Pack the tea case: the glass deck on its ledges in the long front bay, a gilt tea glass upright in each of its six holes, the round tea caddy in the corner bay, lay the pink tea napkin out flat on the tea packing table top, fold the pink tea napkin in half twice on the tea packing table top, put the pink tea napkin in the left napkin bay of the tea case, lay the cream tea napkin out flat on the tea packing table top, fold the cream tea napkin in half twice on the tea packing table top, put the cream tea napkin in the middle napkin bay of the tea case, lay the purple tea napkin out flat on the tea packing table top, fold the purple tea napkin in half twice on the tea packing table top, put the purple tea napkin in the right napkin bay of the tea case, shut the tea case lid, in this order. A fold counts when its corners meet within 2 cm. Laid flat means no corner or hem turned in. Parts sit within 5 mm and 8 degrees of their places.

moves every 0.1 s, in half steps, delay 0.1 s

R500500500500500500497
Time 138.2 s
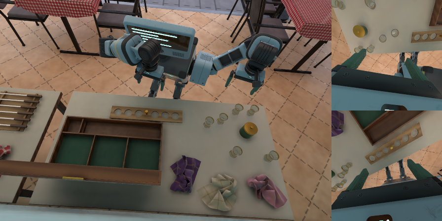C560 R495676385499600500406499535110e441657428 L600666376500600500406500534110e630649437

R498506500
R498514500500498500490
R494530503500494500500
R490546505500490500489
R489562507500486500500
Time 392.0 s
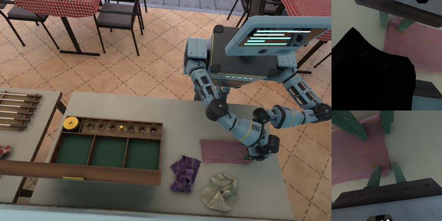C560 R641756317496600493600504494034e580694364 L643755339493590456400494505035e723698365

R498500500 L500502498
R500504500 L500504498
R500506500 L500504498
R500506500 L500504498
R500506500 L500506498
R500506500 L500506498
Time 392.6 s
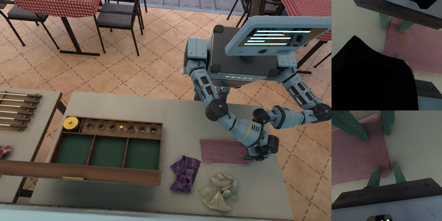C560 R641757317496600493600503494034e580695364 L643756339493590456400494505035e723699365

R500506500 L500506498
R498506498 L500504498
R498508500 L500504498
L500504498
R498508500500500502500 L500506496
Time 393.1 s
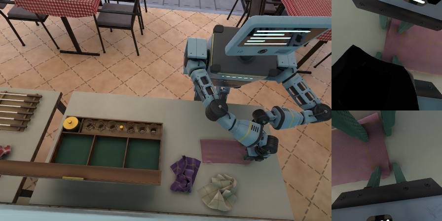C560 R641758317496600493600503494034e580696364 L643757338493590456400495505035e723699365

R498508500500500502496 L500506496500500500495
hold
hold
hold
R498506498500500502495 L498504498500500502493
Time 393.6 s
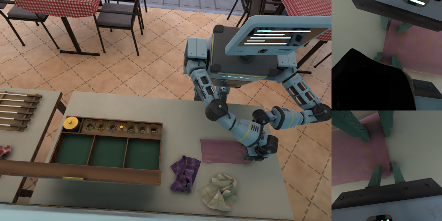C560 R642758317496600493600503494030e580696364 L643757338493590456400495505030e723700365

hold
R496508498500500502493 L500506498500500500497
hold
R498506498500500500496 L500506500502500500495
hold
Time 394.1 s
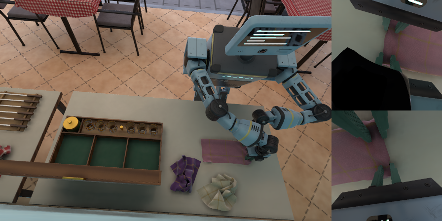C560 R641758317496600493600504494016e581696364 L642757338493589456400494505016e723700365

R498508498500500500495 L502506500500500500496
hold
R498508500500500500497 L502506500502500498497
L502508500
R500506498500500500497 L502508500502500500497
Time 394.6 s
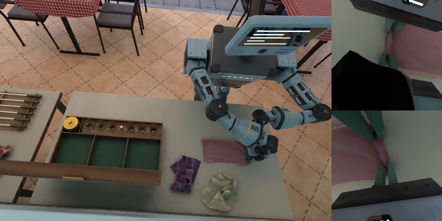C560 R641758318496600493600504494009e580696364 L642757338492589456400494505008e723700365

hold
R500508498
hold
hold
hold
R500506498
hold
hold
hold
R500508498
hold
hold
R500506498
hold
L502508500
hold
R500508498
hold
hold
hold
R500506498
hold
hold
R500508498
hold
hold
R500506498
hold
hold
R500508498
hold
hold
hold
R500506498
hold
hold
R500508498
hold
hold
R500506498
hold
R500508498
hold
hold
R500506498
hold
R500508498
hold
hold
R500506498
hold
R500508498
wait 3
R500504498 L502504500
R500500498 L500500500
R498494498500500500495 L498494500500500498500
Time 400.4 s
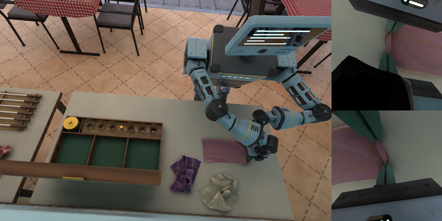C560 R641758318496600493600504494003e580696364 L642757337492590456400494505003e723700365

R494486499 L496486500
R492478499 L492480501500500498500
R490476499500502498500 L488476501502500496500
R488476499500502496500 L484476501502500496500
R484478499500500496500 L484478501499500494500
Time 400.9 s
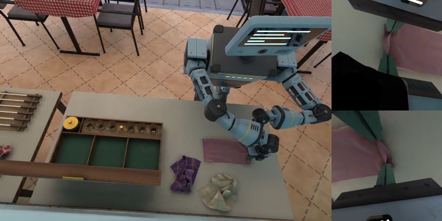C560 R639753317497600493600503494002e576693362 L640752337494590456400496505003e719697363

R484480499502500496500 L486480501499500494500
R486482499502502496500 L488482501
R490488499 L492488501502500498500
R494494499500500498500 L494494501502500498500
hold
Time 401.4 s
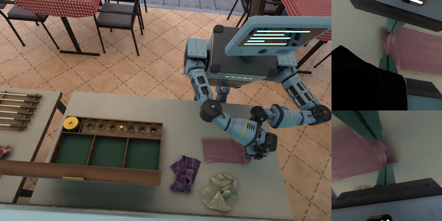C560 R636749317500600494600500493002e570692360 L637748337498590456400500505003e715695360

L500500502
R500500500
hold
hold
R500500498500500500514 L500502500
R502500500500500500519 L502502498
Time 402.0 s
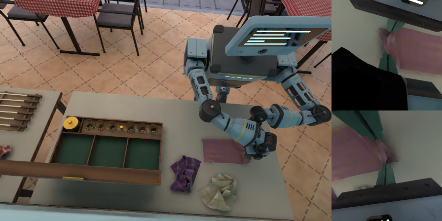C560 R636749317500600494600499493005e570692360 L637748337498590456400500505003e715695360

R504500500 L504504498
R506502499498500500510 L506506497
R508504499498500502500 L506508499
R510506501500500504508 L506510499
R512506501500500504500 L508510497
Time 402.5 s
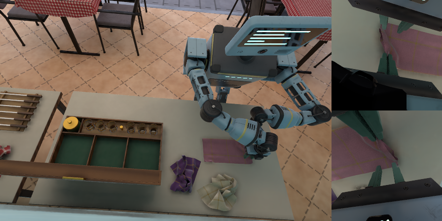C560 R637749317499600493600500493036e572692361 L638749337498590457400500505003e716696360

R512506501500500504506 L508510497
R510506499500500504500 L506508499
R510506501500500504500 L506508499e504496502
R506504501 L506506499
R504502502500500502500 L504504500
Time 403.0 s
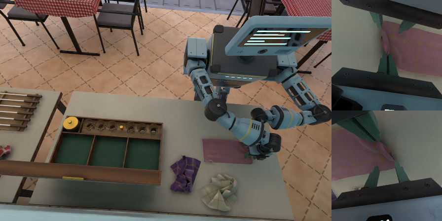C560 R640751317496600494600504493044e578692363 L640752337498590457400500505003e718696362

hold
R500500500500500500505
hold
hold
R500500500500500500497
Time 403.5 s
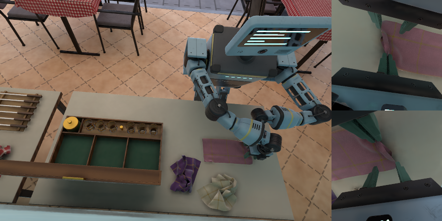C560 R640751317495600494600504493049e579692363 L640752337498590457400500505003e718696362

hold
hold
R502502500498500500500
R504504500 L500500500498500500500
R506506499494498503500 L500502498
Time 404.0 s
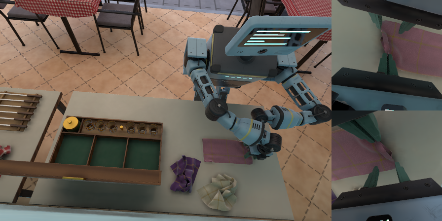C560 R640751317495600493600504493046e579692363 L640752337498590456400500505003e718696362

R508506499490498503495 L502502498496500500500
R510508499490500503500 L502502500496500500500
R506512497492500503500 L502504500496500500500
R504516500 L502504500496500500500
R502516500498500500500e500520504 L502504500496500498500
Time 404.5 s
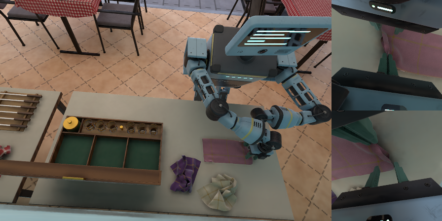C560 R642754317493599486600506493041e580694363 L641753336498588453400500505003e719697362

R500514500e500522504 L500502500496500498500
R500512498e500518504 L500502500496500500500
R500510498e502516504
Re500514504
R500502500 L500500500
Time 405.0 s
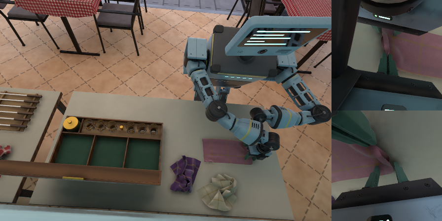C560 R643757317493599485600506493041e581699364 L641753336498587451400501505003e719698362

hold
hold
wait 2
R500504500
R500506498
R500506498
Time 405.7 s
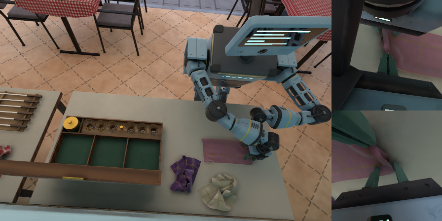C560 R642758317493599485600506493041e581699365 L641753336498587451400501505003e719698362

R500506500
R498508500
hold
hold
hold
R500506500
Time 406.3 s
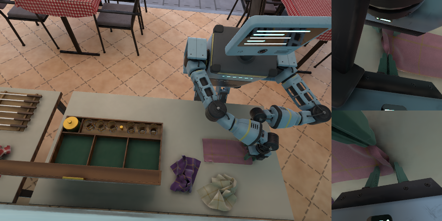C560 R642758317494599485600505493040e581699365 L641753336498587451400501505003e719698362

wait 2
R496506500
R494506501
R490506501
R486506501
R486506501500500502495
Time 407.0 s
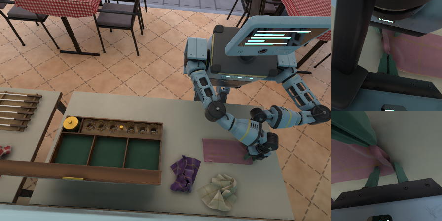C560 R642758317494599485600505493041e580700364 L641753336498587451400501505003e719698362

hold
R492508499
hold
R494506499500500504493
hold
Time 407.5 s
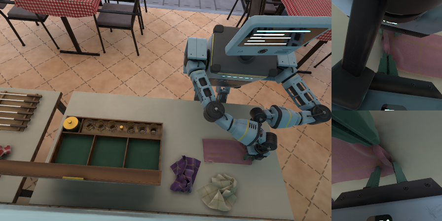C560 R641758317494599485600505494031e578700364 L641753336498587451400501505003e719698362

R492508499
hold
R492506499500502502495
hold
R494508499
hold
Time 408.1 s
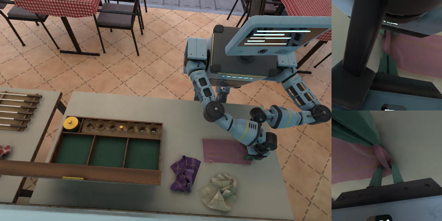C560 R641758317494599485600505493026e578700364 L641753336498587451400501505003e719698362

R494506499500500502496
hold
R494508499
hold
R494506499500500504494
R492506499
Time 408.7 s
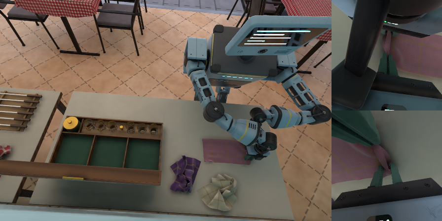C560 R641758317494599485600505494017e578700364 L641753336498587451400501505003e719698362

R494508499
hold
R494506499500502502495
hold
R496508498
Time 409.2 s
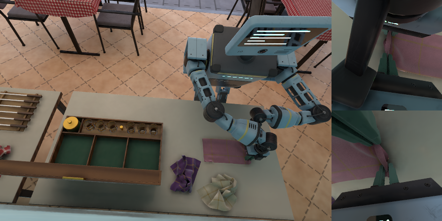C560 R640758317493599485600506493012e578700364 L641753336498587451400501505003e719698362

hold
R496506498500500500497
R496506500500500500505
R498508500500500500515
R498508500
R500506500500500500493
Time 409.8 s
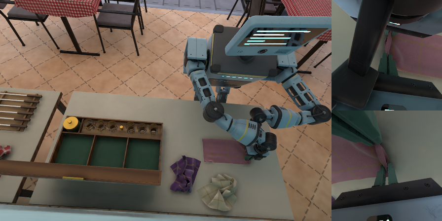C560 R640758317493599485600506493014e577700364 L641753336498587451400501505003e719698362

hold
hold
R498508502
hold
hold
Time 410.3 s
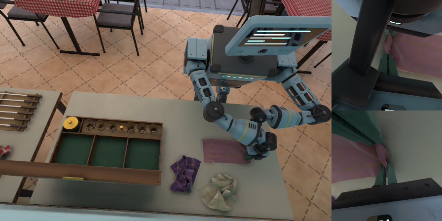C560 R640758317493599484600506493007e577700364 L641753336498587451400501505003e719698362

R498506500
hold
hold
hold
hold
R498508502
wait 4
R500506500
hold
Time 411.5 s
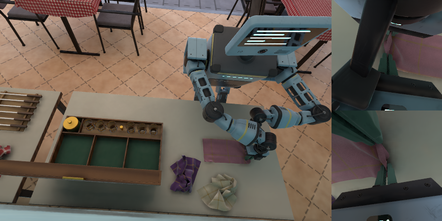C560 R639758317493599484600506493006e577700363 L641753336498587451400501505003e719698362

hold
hold
hold
hold
R498508500
hold
hold
R500506500
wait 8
R498508502
hold
R500506500
hold
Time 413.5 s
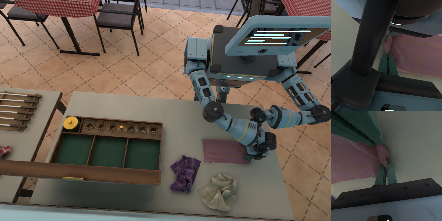C560 R639758317493599484600506493006e577700363 L641753336498587451400501505003e719698362

R500508500
hold
hold
R500506500
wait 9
R500508500
hold
hold
R500506500
hold
hold
hold
R498502500 L498496498
R496496500 L492492499
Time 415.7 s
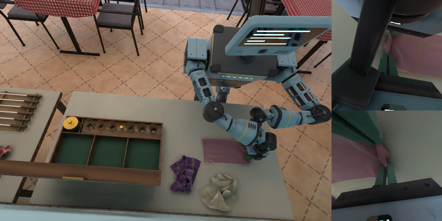C560 R639758317493599485600506493006e577700363 L641753336498587451400501505003e718698362

R490484503 L486482501
R486470503502500500495 L480474502
R484460501 L474470502
R480458500 L468468501
R474462500 L466468501
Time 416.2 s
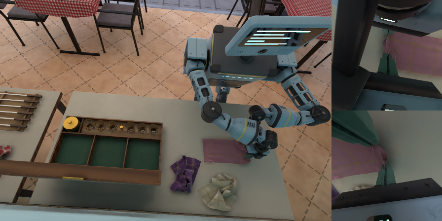C560 R636751317493599485600506493002e573698362 L636747337498587451400500505003e714696360

R470464501502500498500 L466470499502500500500e464480483
R468466499 L466470501
R464468499 L464470503
R464468501502500500500 L462472501
R464470501 L460478501502500500500
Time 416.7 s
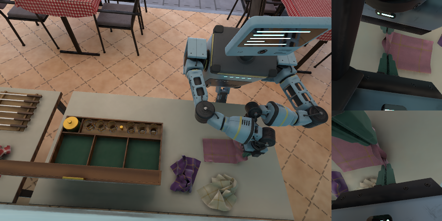C560 R627741317494599486600505494002e564694360 L626738337498587451400501505003e705691355

R462474501502500498500 L460482501
R458480502502500498500 L458482502
R456484502 L458486502502500500500
R456484502502500498500e456490500 L456488502e457488494
R454488500 L456492502e457488494
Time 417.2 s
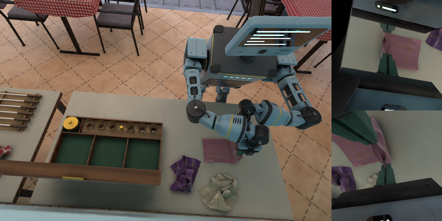C560 R615735318496599488600503494002e550692359 L613733337498588453400501505003e690689352

R452494500502500500500 L456496502
R454500502504500500500 L456504502502500500500
R454502502504500498500 L456508502
R454508502 L456514502
R456512502 L456516500502502500500
